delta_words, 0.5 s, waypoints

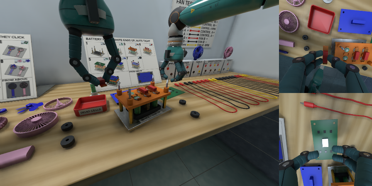R 144 133 430, 0 100 0, 55 0 -84, 29, tips 0 -24 129, 12 23 131, -12 23 131. L -94 60 219, 0 100 1, 83 0 55, 8, tips 0 12 145, 12 -13 146, -12 -13 146. Head -6 25. Camera 201, 0 42 91, 100 0 0

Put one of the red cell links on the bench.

R right 0 close 1t500500500i500500500m500500500 L left 41 down 92 near 15 tipaway 0 close 8t500489495i500508496m500509497
